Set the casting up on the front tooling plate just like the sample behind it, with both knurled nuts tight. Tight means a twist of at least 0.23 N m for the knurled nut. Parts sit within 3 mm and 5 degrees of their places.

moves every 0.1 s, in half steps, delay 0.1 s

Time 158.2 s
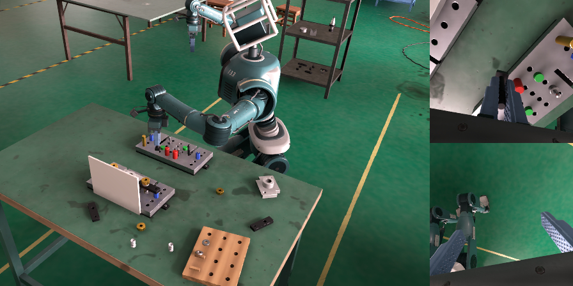C534 R478690743499600500491500600110e535669778 L454725568500600499505501600009e509675520

hold
hold
hold
hold
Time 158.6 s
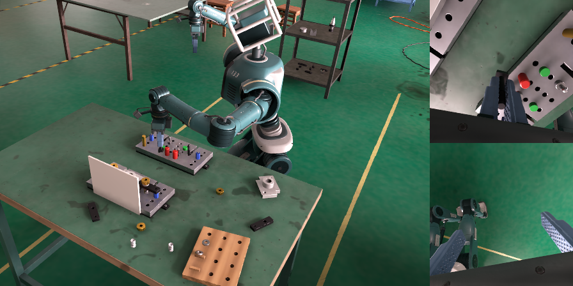C534 R480690742500600500491500600110e538669776 L456725567500600499505501600009e513675518

hold
hold
hold
L502502520500504500500
L505504545500510500500
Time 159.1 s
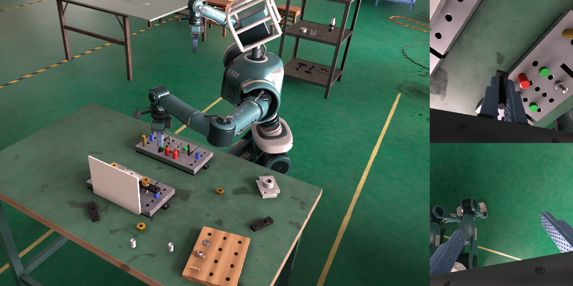C534 R480690742500600500491500600110e538669776 L456725567500600499505501600009e513675518

L508504575500518500500
L511504595500524500500
L513506606500526500500
L511508607502526499500
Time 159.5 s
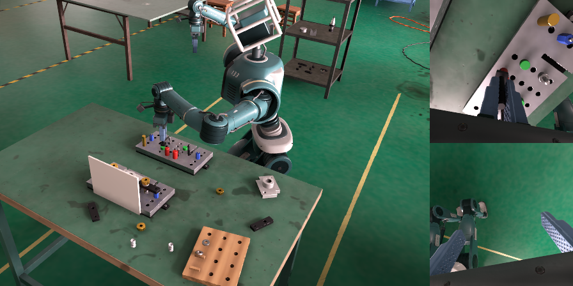C534 R480690742500600500491500600110e538669776 L458726581500600499517501598009e505675523

L510510608502526499500e436492559
L511514610500526500500e434492570
L510522605500526500500e440498571
L511534595502522499500
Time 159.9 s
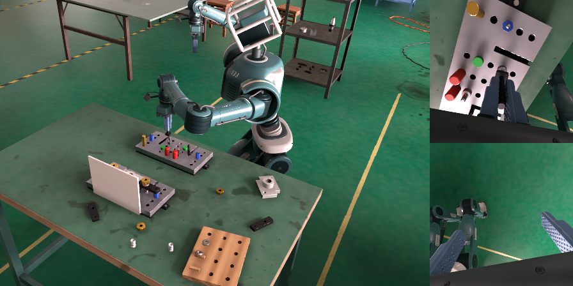C534 R480690742500600500491500600110e538669776 L460728604500600498536501593009e491674536

L508550568503516500500
L504562541501510502500
L501558516
L501548504500502500500
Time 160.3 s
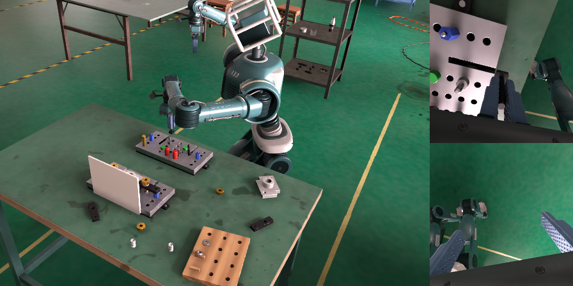C534 R480690742500600500491500600110e538669776 L462738619500600499547501588009e483678547

L502528499
hold
L500500500
hold
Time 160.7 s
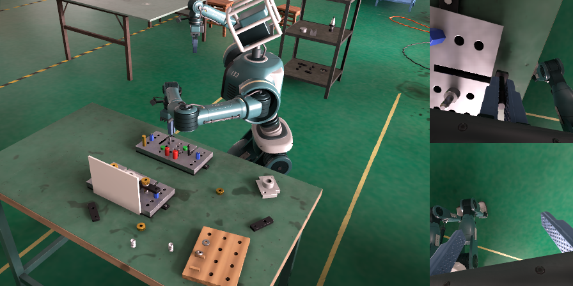C534 R480690742500600500491500600110e538669776 L462745619500600499548501588009e482681548

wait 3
L498498497
L497498495
L494498492
L496500491
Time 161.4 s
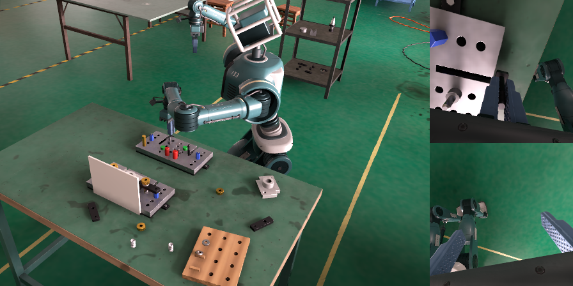C534 R480690742500600500491500600110e538669776 L462745619500600499548501588009e482681547

L496500491
L496500491
L493498490
L493498490
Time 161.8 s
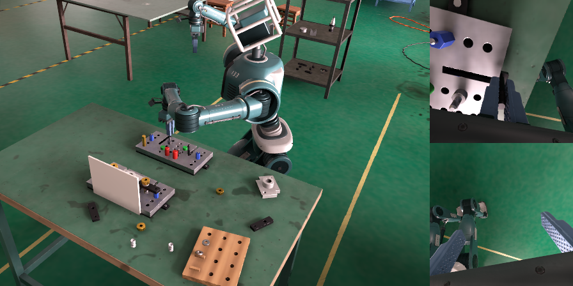C534 R480690742500600500491500600110e538669776 L461745617500600499548501588009e483681546

L494500492
L494500492
L493500490
hold
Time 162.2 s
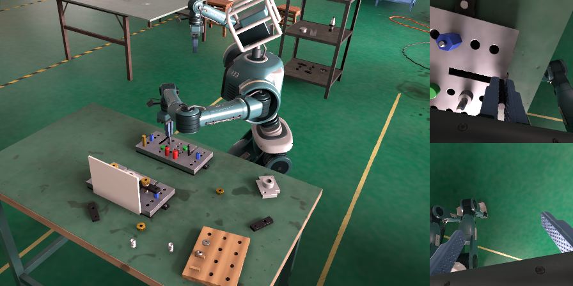C534 R480690742500600500491500600110e538669776 L460744615500600499548501588009e484681545

L498500497
hold
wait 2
L490498485
L480498468
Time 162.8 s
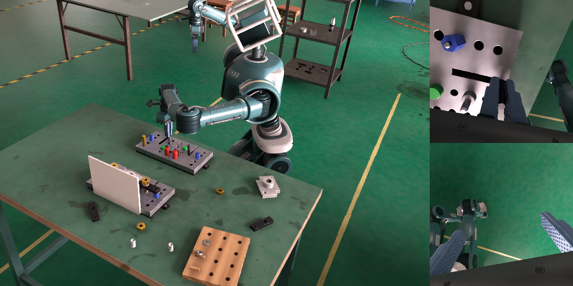C534 R480690742500600500491500600110e538669776 L459745614500600499548501588009e484681544

L472496453
L470496450
L473498455
L480498465
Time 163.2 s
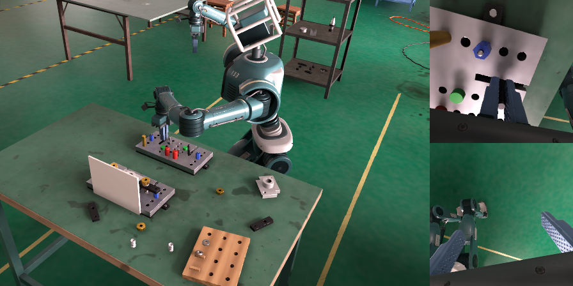C534 R480690742500600500491500600110e538669776 L454744606500600499548500588009e488681539

L486498476
L491498484
L494498492
hold
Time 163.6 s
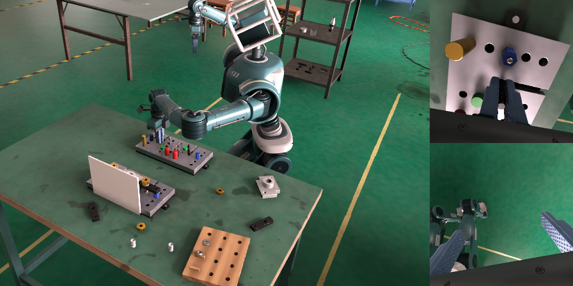C534 R480690742500600500491500600110e538669776 L451744600500600499548501588009e490682536

hold
L500500500500500500500
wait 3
L500500500500500500515
L500500500500500500513
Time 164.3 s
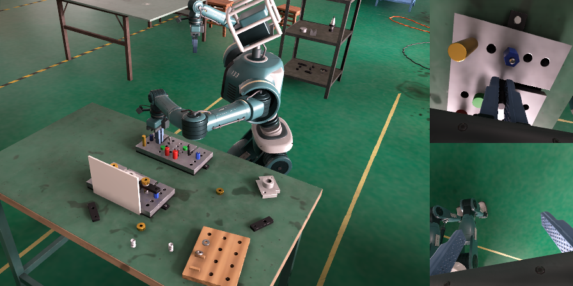C534 R480690742500600500491500600110e538669776 L451744600500600499548500588009e490682536

hold
hold
L500492500
L500472500
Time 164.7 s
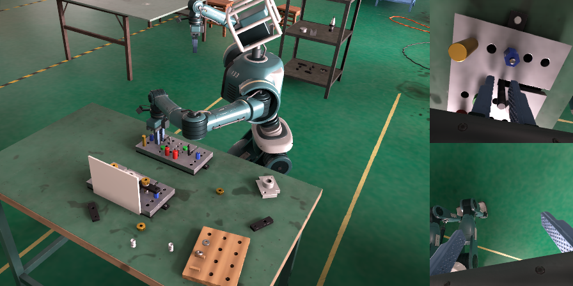C534 R480690742500600500491500600110e538669776 L451744600500600499548500588022e490682536

L501448494
L501424484
L498418462500502500508
L497434429
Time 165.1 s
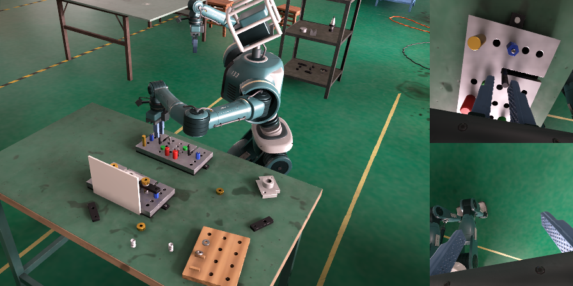C534 R480690742500600500491500600110e538669776 L451732597500600500548500588022e491678535

L497458405500502500500
L499468394500502500500
L500470392500504500500
L503474393
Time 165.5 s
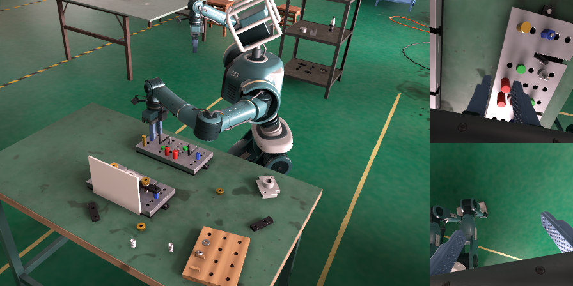C534 R480690742500600500491500600110e538669776 L450722577500600500550500587030e501675526

L506476393500502500500e558492464
Re504494499 L507474395498502501500e554494469
L510472393497504500500e554500472
L511474394e546504478
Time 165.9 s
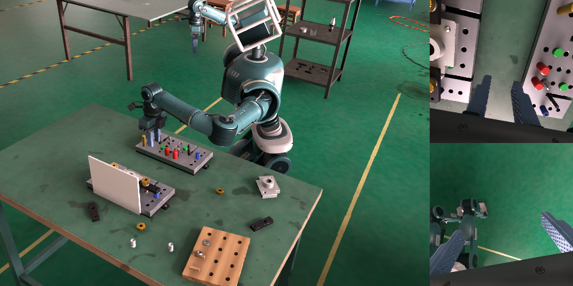C534 R480690742500600500491500600110e538669776 L452717555499600500551500586030e514674517

L513474396500502500500e545502481
L515474396500502500500
L517474398500504500500
L517472395
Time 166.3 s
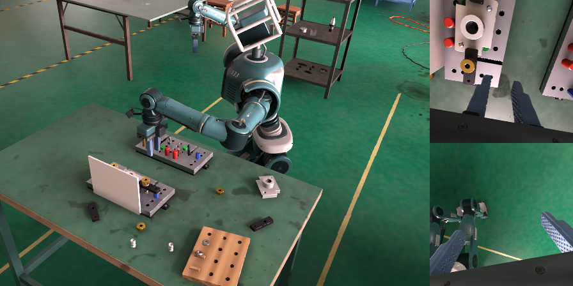C534 R480690742500600500491500600110e539669776 L455711533500600500553500585030e523675513

L518474397
L523480396497502500500
L525496397497504500500
L528522400500504500500
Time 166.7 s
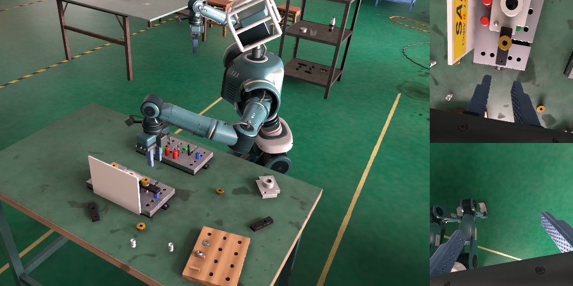C534 R480690742500600500491500600110e539669776 L459707510500600500555500584030e529675511

L529544409
L531558412498502501500
L532562414
L532566417497502500500
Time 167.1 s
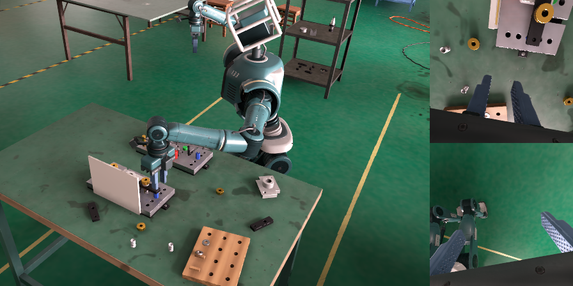C534 R480690742500600500491500600110e539669776 L465716491499600500557500582030e535678510

L530566421500504500500
L530566421
L531566419500502500500
L531568419
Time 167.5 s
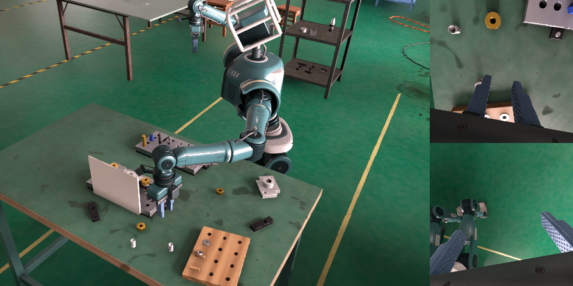C534 R480690742500600500491500600110e539669776 L472730474500600501558500581030e537681509

L527562430498502501500
L519552450
L509538471
L504520488
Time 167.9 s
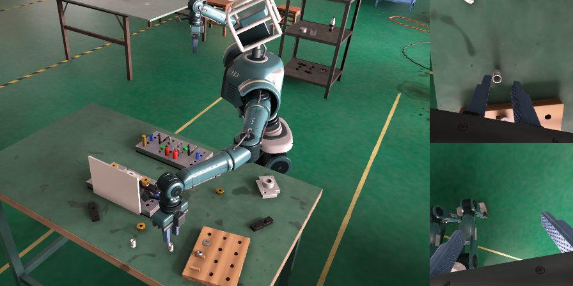C534 R480690742500600500491500600110e539669776 L477742461499600500559500581030e534684510

hold
hold
hold
hold
L500518500499502498500e496498501
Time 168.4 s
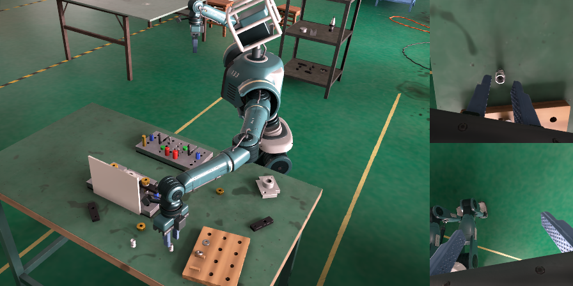C534 R480690742500600500491500600110e539669776 L477744460499600500559500581030e533684510

L500536500
L498538501
L500530500
L500516500
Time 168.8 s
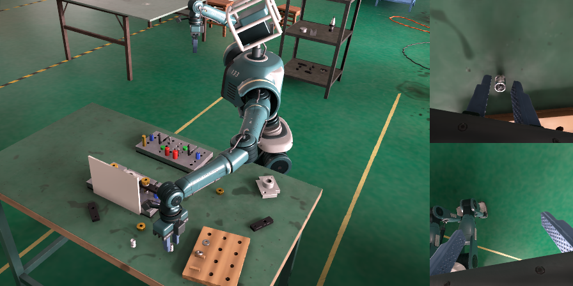C534 R480690742500600500491500600110e539668776 L477750460500600499560500580030e532685510

hold
hold
L500500500500500500470
hold
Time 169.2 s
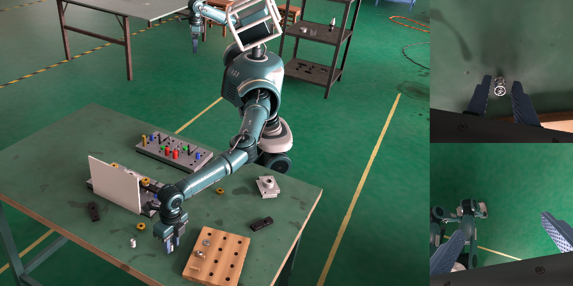C534 R480690742500600500491500600110e539668776 L477752460500600499560500580030e532686510

hold
hold
hold
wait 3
L496480508
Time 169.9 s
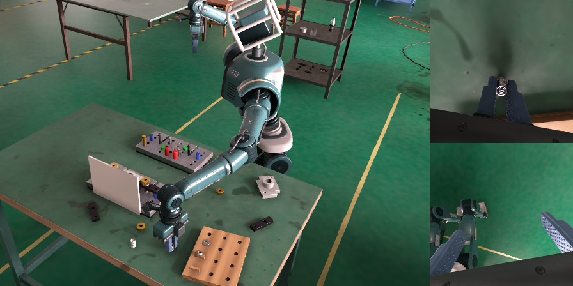C534 R480690742500600500491500600110e539668776 L477751460500600500560500580015e532686510

L489460520
L481440543
L473432563500502500500
L467428575500504500500
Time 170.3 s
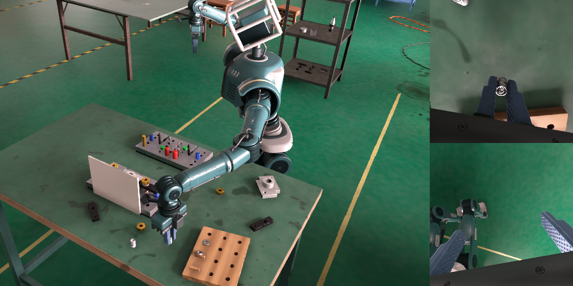C534 R480690742500600500491500600110e539668776 L475744465500600499560501580015e535684509

L466428577
L467430579502502499500
L469432581502502499500
L470434582502504499500
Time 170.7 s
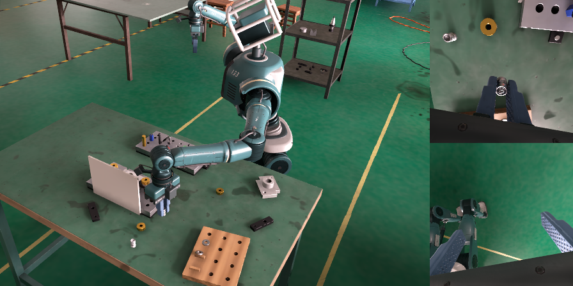C534 R480690742500600500491500600110e539668776 L468729481500600499561501579015e537681509

L471436584
L472444588501502502500e482482505
L472456593500504500500e480480507
L474476599500504500500
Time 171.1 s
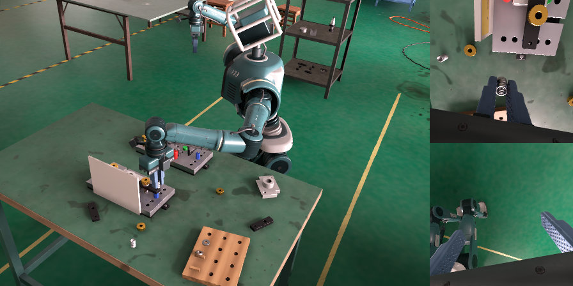C534 R480690742500600500491500600110e539668776 L462716499500600499563501578015e534678510

L473496604502504499500
L477510607
L478514608503504500500
L481518609
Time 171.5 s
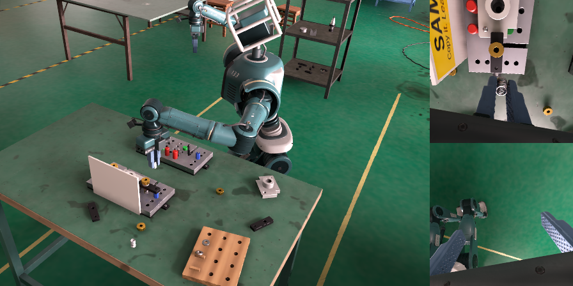C534 R480690742500600500491500600110e539669776 L456713520500600499565501576015e528676511

L483518607500504500500
L484518606500504500500e460494516
L484518609501504502500e453490521
L488516608502504499500e453490523
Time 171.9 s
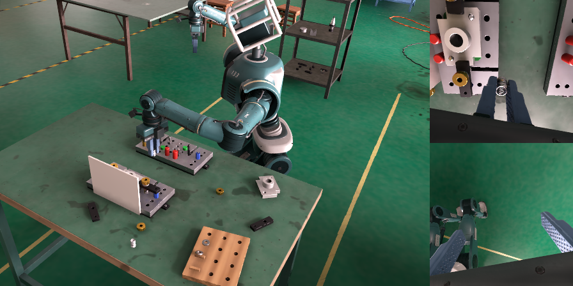C534 R480690742500600500491500600110e539669776 L453717543500600499567501574015e520676514

L491516609502504499500
L494516609500504500500
L496516610501504502500
L498516609
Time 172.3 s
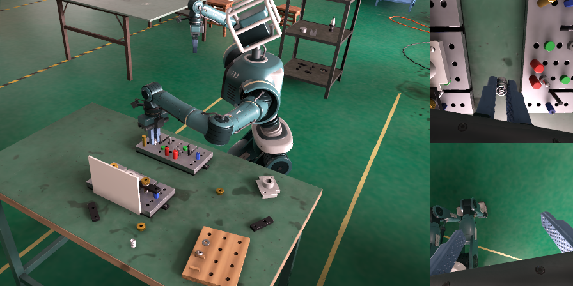C534 R480690742500600500491500600110e538669776 L451721566500600499569501572015e509674520

L501516606500504500500
L503518605500504500500
L502520601
L501528575502502499500
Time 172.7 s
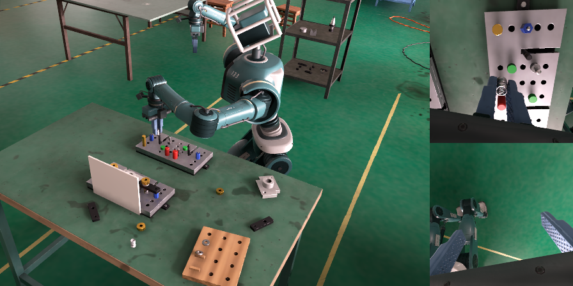C534 R480690742500600500491500600110e538669776 L451724589500600499571501570015e497674530

L501534543
L499524516
L501510504501500502500
hold
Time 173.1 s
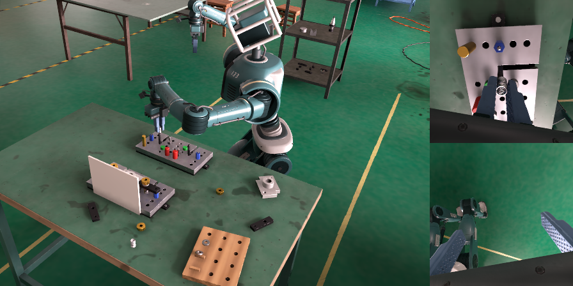C534 R480690742500600500491500600110e538669776 L451730600500600500572500570015e490676536

hold
hold
L498500497
L499500496
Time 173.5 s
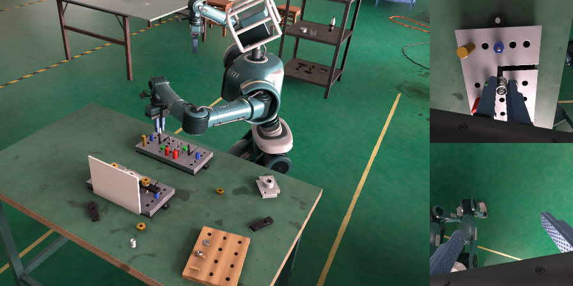C534 R480690742500600500491500600110e538669776 L451730600499600500572500570015e491676536

hold
L502502499
hold
L500504497e502492499
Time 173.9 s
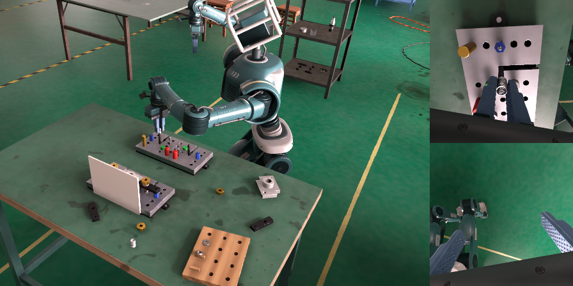C534 R480690742500600500491500600110e538669776 L451730599499600500572500570015e491676536

L499508498e500496500
L500510500
L500512500
L500510500
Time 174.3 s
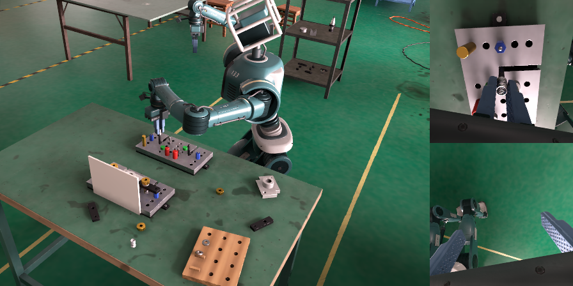C534 R480690742500600500491500600110e538669776 L451732599500600500572500570015e491676536

hold
hold
hold
L500518500
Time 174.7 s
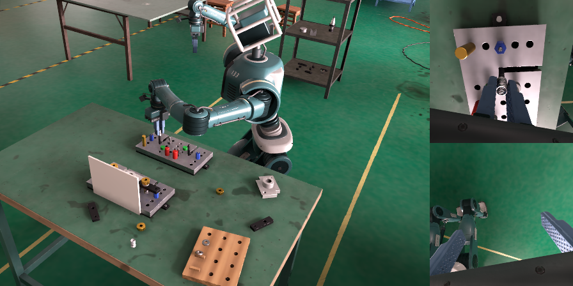C534 R480690742500600500491500600110e538669776 L451733599499600500572500570015e491677535

L498534501
L498542501
L498540501
L500534500
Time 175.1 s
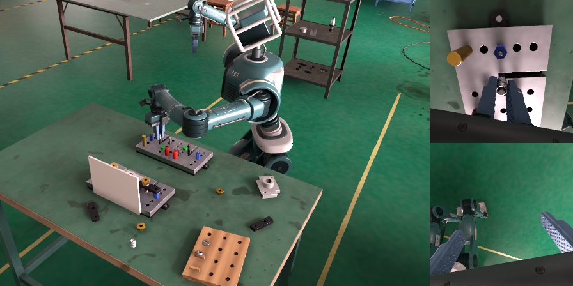C534 R480690742500600500491500600110e539669776 L451740599500600500572500570015e491679536

L500524500
L500512500
hold
hold
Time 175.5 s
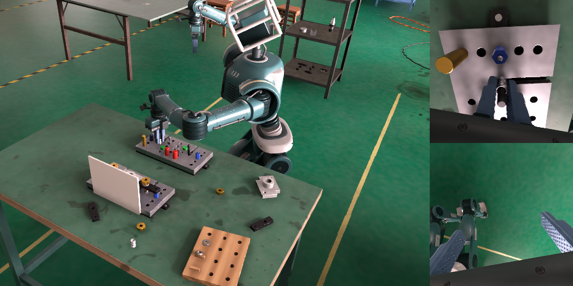C534 R480690742500600500491500600110e539669776 L451744599499600500572500570015e490682536

L500500500500500500515
L500500500500500500511
hold
hold
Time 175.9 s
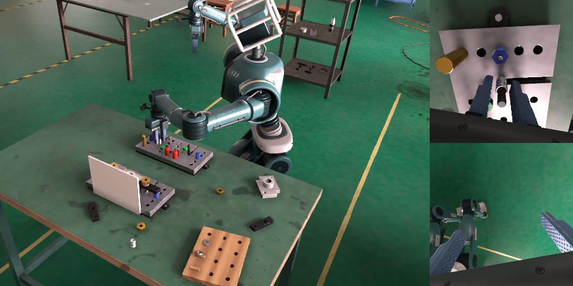C534 R480690742500600500491500600110e539669776 L451744599499600500572500570026e490682536

L500496500
L500478500
L502456499
L501428492500496500500
L501412480500492500504
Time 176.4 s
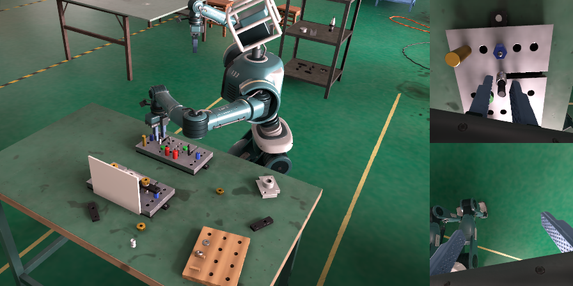C534 R480690742500600500491500600110e538669776 L451738599499600500571500570026e491680536

L498426452501480502500
L499450425503468505500
L496470407503462505500e561492445
L493478407503462505500e557490455
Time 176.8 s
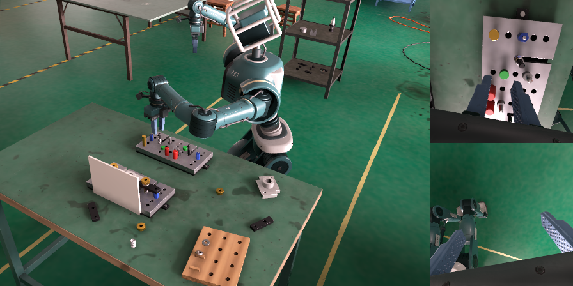C534 R480690742500600500491500600110e538669776 L451724588497600501558501581030e497675529

L491482411503462505500
L494480411502462506500
L497480409502462506500
L497480409502462506500
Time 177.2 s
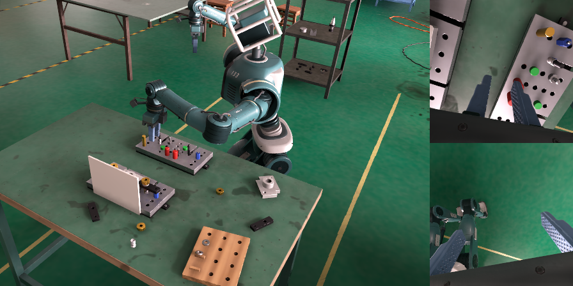C534 R480690742500600500491500600110e538669776 L450720569492600502534501594030e509674520

L496478407501462504500
L496478407499462506500
L496480407499462506500
L496482407500460507500
